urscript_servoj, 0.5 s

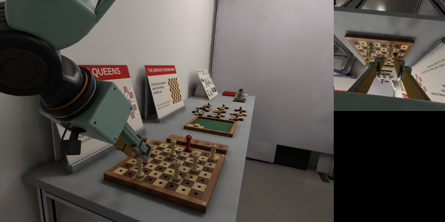R joints -14 68 68 -49 69 -44, 977 -9 957, -1 -73 -68, 100 -4 3, 40. Torso joints 266. Camera 716 395 1181, 39 -89 -24, -91 -41 4
servoj([-0.2442, 1.1894, 1.1792, -0.8551, 1.2041, -0.7694])
rq_move(197)
set_torso([0.266])

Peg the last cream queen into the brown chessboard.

servoj([-0.2438, 1.0864, 1.1930, -0.8281, 1.2656, -0.8406])
